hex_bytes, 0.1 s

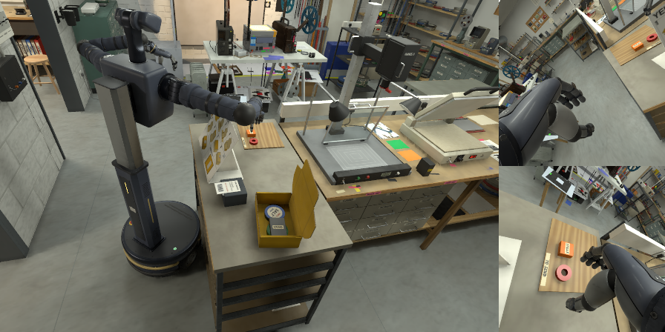R 86 837 1399, 0 100 0, 20 0 98, 76, tips 15 1 124, 21 93 125, 4 93 125, -12 93 122, -27 94 107. L -450 660 1712, 16 99 6, -93 17 -32, 44, tips 15 -17 124, 21 -76 125, 4 -76 125, -13 -76 121, -28 -79 110. Base. Camera 1860, 5 63 77, 100 -8 0

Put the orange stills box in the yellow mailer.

8468B68167F68007313508008008008008008008008008008008008008008008008008008008008008008CA800800800800800800800800800800800800800800800800800800
